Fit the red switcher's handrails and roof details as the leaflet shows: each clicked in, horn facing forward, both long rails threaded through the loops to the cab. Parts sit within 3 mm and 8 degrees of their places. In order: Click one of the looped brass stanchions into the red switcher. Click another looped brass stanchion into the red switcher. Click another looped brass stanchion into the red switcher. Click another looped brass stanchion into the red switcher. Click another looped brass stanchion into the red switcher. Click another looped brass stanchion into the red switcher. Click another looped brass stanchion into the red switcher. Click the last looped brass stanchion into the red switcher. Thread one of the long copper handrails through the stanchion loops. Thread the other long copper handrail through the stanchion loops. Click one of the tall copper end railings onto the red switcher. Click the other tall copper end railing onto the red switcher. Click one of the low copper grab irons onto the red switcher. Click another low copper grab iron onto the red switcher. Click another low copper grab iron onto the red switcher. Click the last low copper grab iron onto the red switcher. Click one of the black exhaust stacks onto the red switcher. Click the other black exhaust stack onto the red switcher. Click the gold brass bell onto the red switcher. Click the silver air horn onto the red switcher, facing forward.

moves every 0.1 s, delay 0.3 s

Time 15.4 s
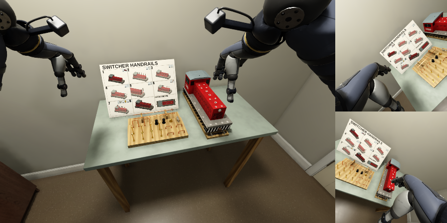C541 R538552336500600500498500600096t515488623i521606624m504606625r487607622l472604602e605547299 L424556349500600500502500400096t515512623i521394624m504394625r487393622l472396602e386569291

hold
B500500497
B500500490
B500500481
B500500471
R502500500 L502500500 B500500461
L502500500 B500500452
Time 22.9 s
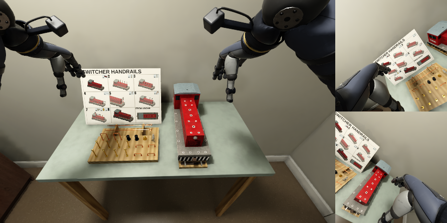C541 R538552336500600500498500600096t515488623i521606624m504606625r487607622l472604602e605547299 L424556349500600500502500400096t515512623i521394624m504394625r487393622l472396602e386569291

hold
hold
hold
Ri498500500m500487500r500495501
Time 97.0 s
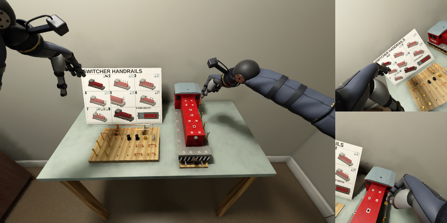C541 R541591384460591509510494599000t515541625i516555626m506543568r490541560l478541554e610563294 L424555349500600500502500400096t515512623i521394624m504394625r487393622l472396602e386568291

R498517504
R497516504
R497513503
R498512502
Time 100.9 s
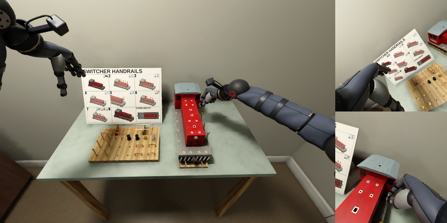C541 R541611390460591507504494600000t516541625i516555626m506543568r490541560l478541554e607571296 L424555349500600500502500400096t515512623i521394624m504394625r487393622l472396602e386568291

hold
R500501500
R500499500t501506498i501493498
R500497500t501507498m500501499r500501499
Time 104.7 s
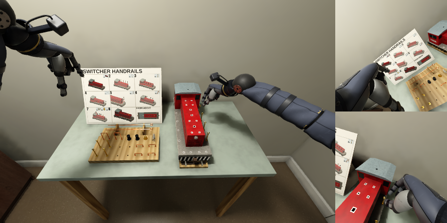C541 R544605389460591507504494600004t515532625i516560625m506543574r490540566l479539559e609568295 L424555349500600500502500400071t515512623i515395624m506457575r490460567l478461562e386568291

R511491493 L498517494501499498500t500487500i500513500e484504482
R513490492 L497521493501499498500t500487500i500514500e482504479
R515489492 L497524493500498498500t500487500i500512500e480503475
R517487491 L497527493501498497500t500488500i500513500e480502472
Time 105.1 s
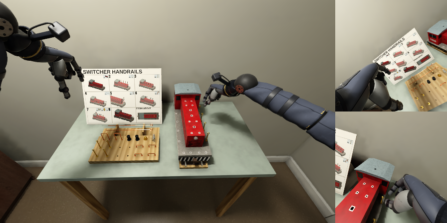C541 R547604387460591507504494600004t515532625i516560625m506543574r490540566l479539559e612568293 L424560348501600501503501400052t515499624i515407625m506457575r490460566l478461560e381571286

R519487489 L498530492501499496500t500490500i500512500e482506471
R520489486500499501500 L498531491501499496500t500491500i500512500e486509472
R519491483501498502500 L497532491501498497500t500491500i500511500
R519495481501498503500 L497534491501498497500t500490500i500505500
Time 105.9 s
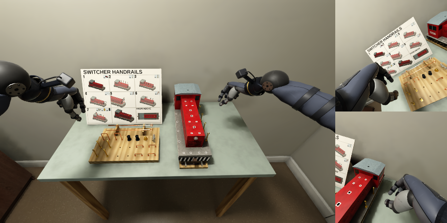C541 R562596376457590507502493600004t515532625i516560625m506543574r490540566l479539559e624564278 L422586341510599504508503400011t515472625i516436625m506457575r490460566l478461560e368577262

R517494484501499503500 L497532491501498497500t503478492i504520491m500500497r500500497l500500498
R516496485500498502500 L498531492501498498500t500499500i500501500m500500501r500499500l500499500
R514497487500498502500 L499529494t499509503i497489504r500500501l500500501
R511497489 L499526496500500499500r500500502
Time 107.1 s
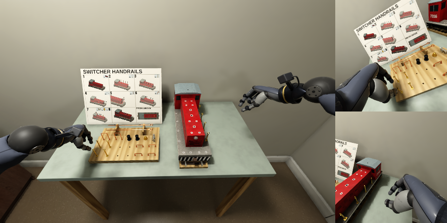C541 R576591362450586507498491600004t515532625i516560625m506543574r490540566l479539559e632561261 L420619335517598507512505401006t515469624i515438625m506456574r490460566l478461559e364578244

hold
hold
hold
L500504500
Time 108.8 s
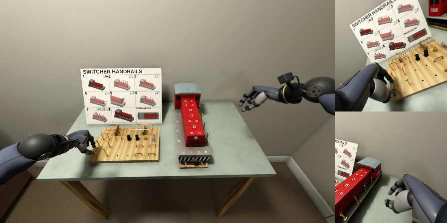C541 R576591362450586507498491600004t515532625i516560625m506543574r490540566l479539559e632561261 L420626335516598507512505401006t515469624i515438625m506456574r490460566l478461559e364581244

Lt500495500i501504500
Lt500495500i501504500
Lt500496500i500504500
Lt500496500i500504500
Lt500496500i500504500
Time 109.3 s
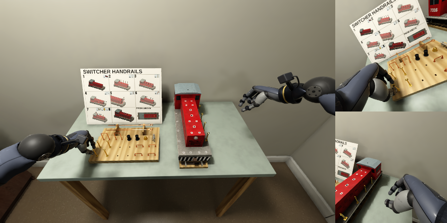C541 R576591362450586507498491600004t515532625i516560625m506543574r490540566l479539559e632561261 L420626335516598507512505401000t515464624i516442625m506456574r490460566l478461559e364580244

Lt500496500i501505500
Lt500499499i500502499
Lt500495498i501505498m500500498r500500498l501500499
Lm500500497r500500497l501500497
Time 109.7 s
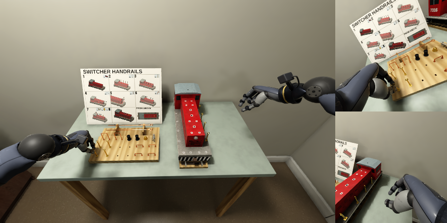C541 R576591362450586507498491600004t515532625i516560625m506543574r490540566l479539559e632561261 L420626335517598507512505401000t515461625i516445626m506456574r490460566l478461559e364580244

Lt501494498i501505498m500500497r500500497
Lm500500497r500500497l500500497
Lm500500497r500500497
Lm500500497l500499498
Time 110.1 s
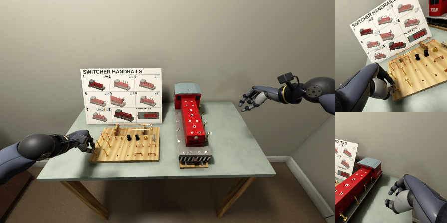C541 R576591362450586507498491600004t515532625i516560625m506543574r490540566l479539559e632561261 L420626335516598507512505401000t515460624i517446625m506456571r490460563l479461557e364580244

hold
Lm500500498r500499499l500499499
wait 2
L500496500m500500499r500499499l500500499
L500493500
L500491500
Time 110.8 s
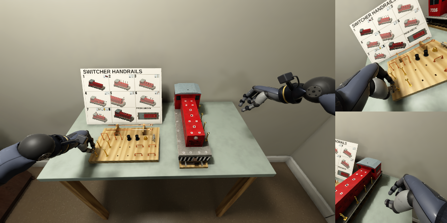C541 R576591362450586507498491600004t515532625i516560625m506543574r490540566l479539559e632561261 L420626335516598507512505401000t515460624i517446625m506456567r490459560l478460554e364580244

L500490500t500496499i500504499
L500490500i500503499m500500501l501500501
L500489500r500500501
L499487500t501496499
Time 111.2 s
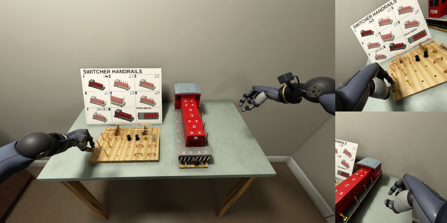C541 R576591362450586507498491600004t515532625i516560625m506543574r490540566l479539559e632561261 L421622335516598507512505401000t515460624i516446625m506456566r490459559l478460553e364579244

L499484499
L500481499
L502479500
L506481501
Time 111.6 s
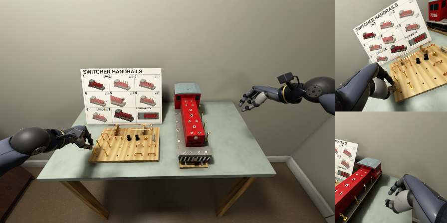C541 R576591362450586507498491600004t515532625i516560625m506543574r490540566l479539559e632561261 L420617335516598507512505401000t515460624i516446625m506456567r490459560l479460554e363577244

L511484502
L518487503
L525489504
L529490505
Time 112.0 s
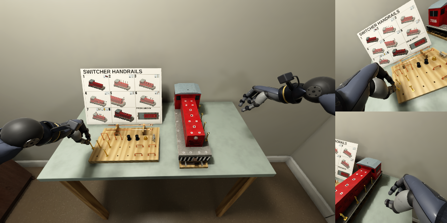C541 R576591362450586507498491600004t515532625i516560625m506543574r490540566l479539559e632561261 L423609335516598507512505401000t515460624i516446625m506456567r490459560l479460554e364578248

L530491505
L531492504
L533494503
L534495503
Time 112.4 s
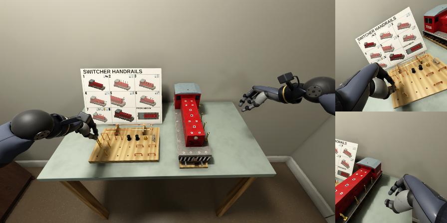C541 R576591362450586507498491600004t515532625i516560625m506543574r490540566l479539559e632561261 L433605337517598507512505401000t515460624i516446625m506456567r490459560l479460554e371586260

L535495503
L535495503
L535495503e527504530
L535495503e528502529
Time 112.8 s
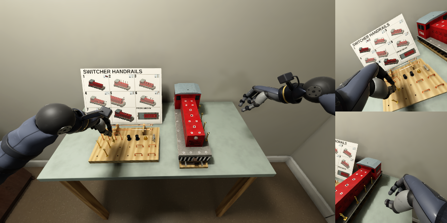C541 R576591362450586507498491600004t515532625i516560625m506543574r490540566l479539559e632561261 L447602338516598507512505401000t515460624i516446625m506456567r490459560l479460554e381592274

L535495503e530502528
L536495503
L536495504
L535496504
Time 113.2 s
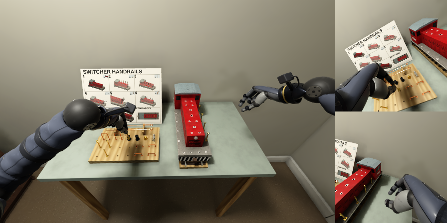C541 R576591362450586507498491600004t515532625i516560625m506543574r490540566l479539559e632561261 L462600339516598507512505401000t515460624i516446625m506456567r490459560l479460554e394594287

L535498502
L534499502
L533499503
L532498503
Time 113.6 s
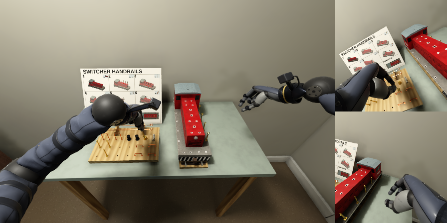C541 R576591362450586507498491600004t515532625i516560625m506543574r490540566l479539559e632561261 L480598341516598507512505401000t515460624i516446625m506456567r490459560l479460554e408594296

L531499502
L530499502e525494511
L528499502e520488511
L527499502e516484511
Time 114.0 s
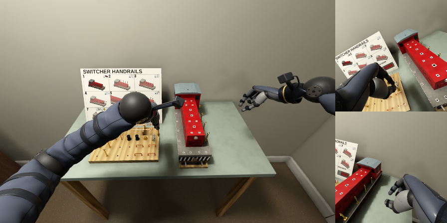C541 R576591362450586507498491600004t515532625i516560625m506543574r490540566l479539559e632561261 L494598342516598507512505401000t515460624i516446625m506456567r490459560l479460554e421593302

L525499502e514482511
L521501502e510483509
L516504502e506485507
L509509501e499488505
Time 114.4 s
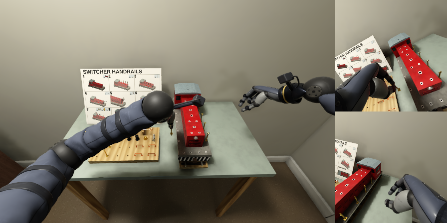C541 R576591362450586507498491600004t515532625i516560625m506543574r490540566l479539559e632561261 L506598343516598507512505401000t515460624i516446625m506456567r490459560l479460554e429587307

L503513500e494491502
L500513500e493494501
L500511500e494497500
L499511500e496501499
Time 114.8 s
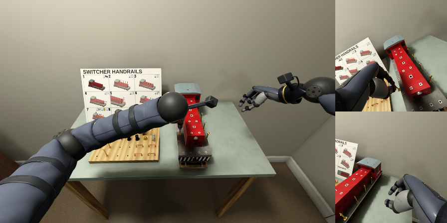C541 R576591362450586507498491600004t515532625i516560625m506543574r490540566l479539559e632561261 L510601344516598507512505401000t515460624i516446625m506456567r490459560l479460554e429582309

L499509500
L499507499
L500504499
L500503500
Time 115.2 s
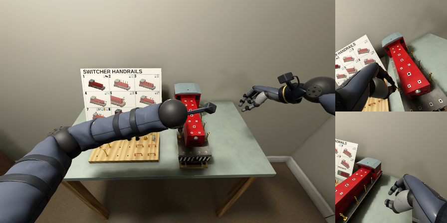C541 R576591362450586507498491600004t515532625i516560625m506543574r490540566l479539559e632561261 L510606344516598507512505401000t515460624i516446625m506456567r490459560l479460554e427582309

hold
hold
hold
L500501500500503500500
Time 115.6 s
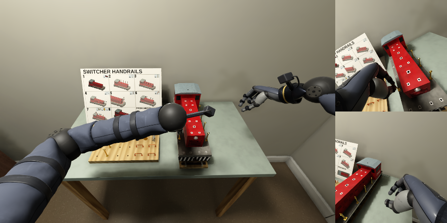C541 R576591362450586507498491600004t515532625i516560625m506543574r490540566l479539559e632561261 L510607344516598507512505401000t515460624i516446625m506456567r490459560l479460554e427583308

L499503500500507500500
L499504500
L499504500
L500503500
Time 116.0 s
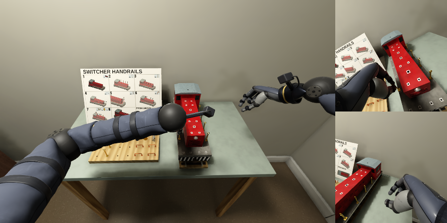C541 R576591362450586507498491600004t515532625i516560625m506543574r490540566l479539559e632561261 L510608344517598506509505401000t515460624i516446625m506456567r490459560l479460554e426583308

L500503500
L500503500
hold
L499502500
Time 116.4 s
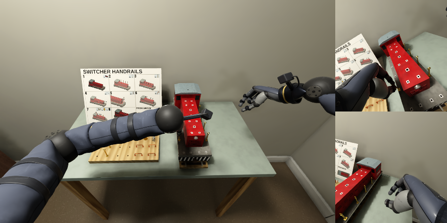C541 R576591362450586507498491600004t515532625i516560625m506543574r490540566l479539559e632561261 L510609344517598506506505400000t515460624i516446625m506456567r490459560l479460554e425584308

hold
hold
hold
L500501499
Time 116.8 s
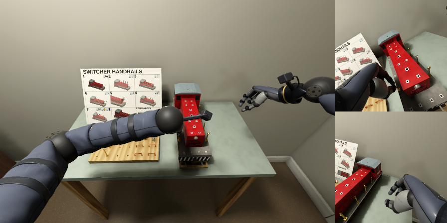C541 R576591362450586507498491600004t515532625i516560625m506543574r490540566l479539559e632561261 L510610344517598506506505400000t515460624i516446625m506456567r490459560l479460554e425584307

L500502500
L500503500
L500503500
L500503500
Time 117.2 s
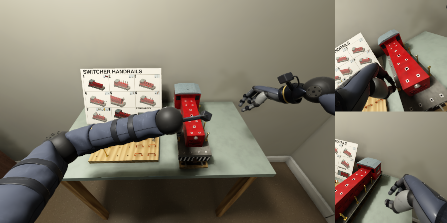C541 R576591362450586507498491600004t515532625i516560625m506543574r490540566l479539559e632561261 L510611344517598506506505400000t515460624i516446625m506456567r490459560l479460554e425584307

L500504500500499500500
L500504500
L500505500
Li501505499
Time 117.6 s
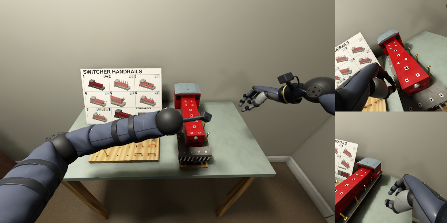C541 R576591362450586507498491600004t515532625i516560625m506543574r490540566l479539559e632561261 L510612344517598506506505400000t516460624i516446625m506456567r490459560l479460554e425585307

Lt501495499
L501500501m500500499r499500499
L501498501l500500499
L501498500t501495498
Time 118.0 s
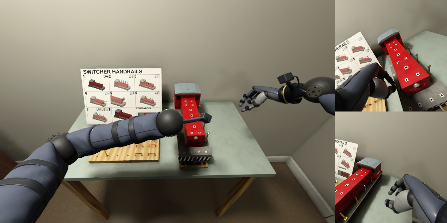C541 R576591362450586507498491600004t515532625i516560625m506543574r490540566l479539559e633561261 L510612344517598506507505400000t515460624i517446626m506456567r490459560l479460554e425585307

L500497500
hold
hold
L501498500
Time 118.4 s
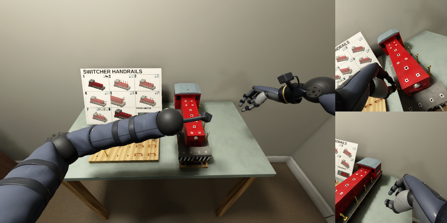C541 R576591362450586507498491600004t515532625i516560625m506543574r490540566l479539559e632561261 L510611344517598506507505400000t515460624i517446626m506456567r490459559l479460553e425585307

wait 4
L500498500
hold
hold
hold
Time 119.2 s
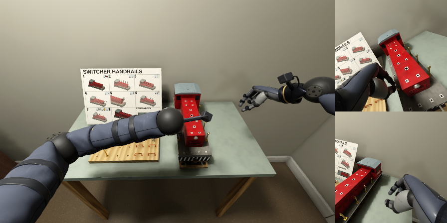C541 R576591362450586507498491600004t515532625i516560625m506543574r490540566l479539559e632561261 L510611344517598506507505400000t515460624i517446626m506456566r490459559l479460553e425585307

Lt501498499i500502499
L500501500t500501500i500499500
Lt500501500i500498500
Lt500502500i500497500
L500497500t500504500i499496500
L500492500t500506500i499493500m500500502r500500502l500500502
L500485499m500500505r500500503l500501504
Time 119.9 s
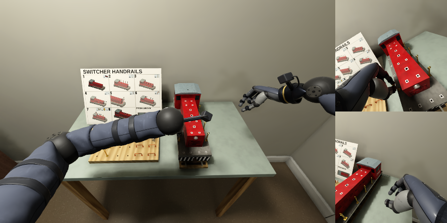C541 R576591362450586507498491600004t515532625i516560625m506543574r490540566l479539559e632561261 L510611344517598506507505400000t515462624i517445625m506456566r490459559l479460553e425585307

L500481499m500500505r500500503e501488505
L500487500m500501504l501501503
L500495500m500500502r500500502l500500502
Lm500500502r500500502l500500502
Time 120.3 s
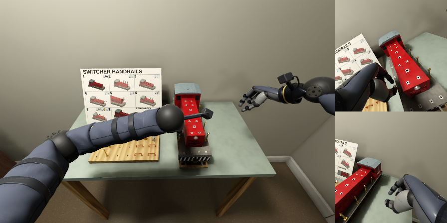C541 R576591362450586507498491600004t515532625i516560625m506543574r490540566l479539559e632562261 L510606344517598506507505400005t515467624i516439625m506456570r490459562l478460556e426582309

L499500500r500500502
hold
Lr500501501
hold
L499500500r500501501
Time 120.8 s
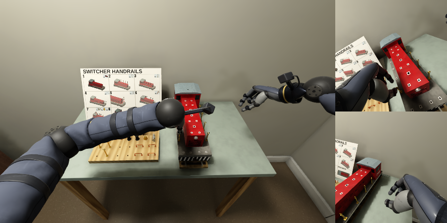C541 R576591362450586507498491600004t515532625i516560625m506543574r490540566l479539559e632561261 L510604344517598506507505400006t515468624i516438625m507456574r490460566l478461559e426580309

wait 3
L494499499
L488499499
L483498498
L480497497
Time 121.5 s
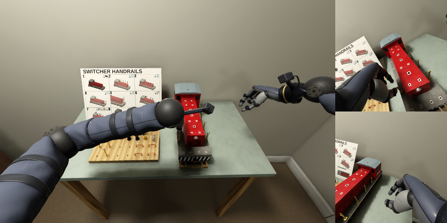C541 R576591362450586507498491600004t515532625i516560625m506543574r490540566l479539559e632561261 L509604344517598506507505400006t515468624i516438625m507456574r490460566l478461559e425580309

L477498497
L474499497
L471502497
L469504497500499500500e470499486
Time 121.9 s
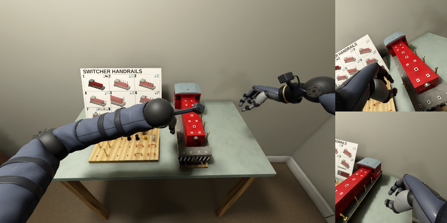C541 R576591362450586507498491600004t515532625i516560625m506543574r490540566l479539559e632561261 L501603343517598506507505400006t515468624i516438625m507456574r490460566l478461559e417581306

L467506496e468499484
L465507496e466500481
L463507496500499500500
L462506496
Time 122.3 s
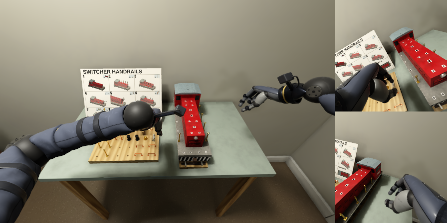C541 R576591362450586507498491600004t515532625i516560625m506543574r490540566l479539559e632561261 L486605341517598507508505400006t515468624i516438625m507456574r490460566l478461559e404581300

L462507495
L462507495
L463508495
L463509495
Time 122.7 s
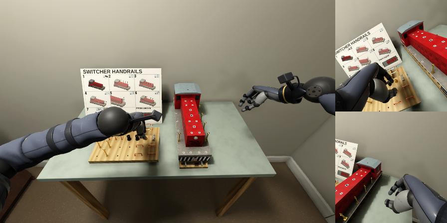C541 R576591362450586507498491600004t515532625i516560625m506543574r490540566l479539559e632561261 L471608340517598507509505401006t515468624i516438625m507456574r490460566l478461559e389582290

L464509495e472490468
L465509496e475488468
L467508496
L469508496
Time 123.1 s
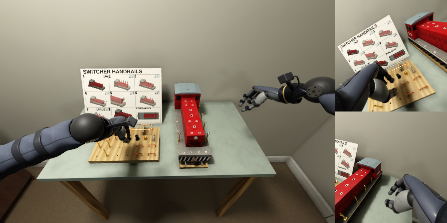C541 R576591362450586507498491600004t515532625i516560625m506543574r490540566l479539559e632561261 L453612337517598507509505401006t515468624i516438625m507456574r490460566l478461559e376579276

L472507497
L474507498
L477509497
L480509497
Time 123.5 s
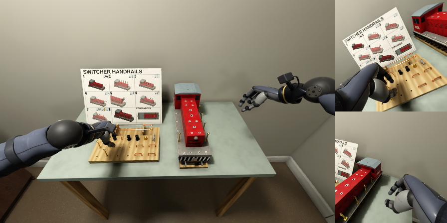C541 R576591362450586507498491600004t515532625i516560625m506543574r490540566l479539559e633561261 L442615336517598507509505401006t515468624i516438625m507456574r490460566l478461559e368575263

L484508498
L488508499
L494510500
L498511500
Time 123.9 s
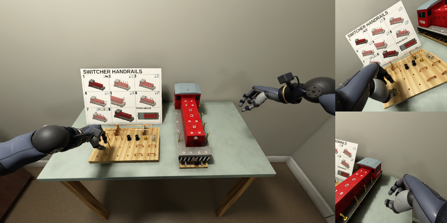C541 R576591362450586507498491600004t515532625i516560625m506543574r490540566l479539559e633561261 L433619335517598507509505401006t515468624i516438625m507456574r490460566l478461559e364571255

L500511500
L500510500
L500507500
L500505500
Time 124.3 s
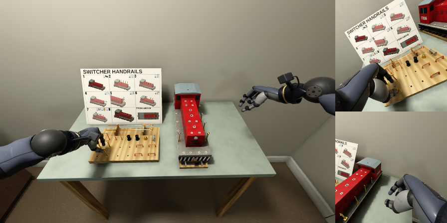C541 R576591362450586507498491600004t515532625i516560625m506543574r490540566l479539559e632561261 L431624335517598507509505400006t515468624i516438625m507456574r490460566l478461559e364572254

L500503500
L500502500
hold
hold
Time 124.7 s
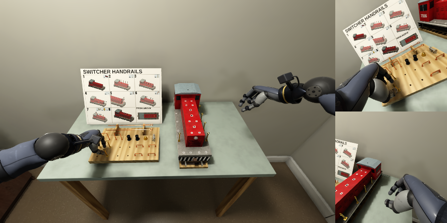C541 R576591362450586507498491600004t515532625i516560625m506543574r490540566l479539559e632561261 L431626335517598507509505401006t515468624i516438625m507456574r490460566l478461559e364573254

hold
hold
hold
L501499499
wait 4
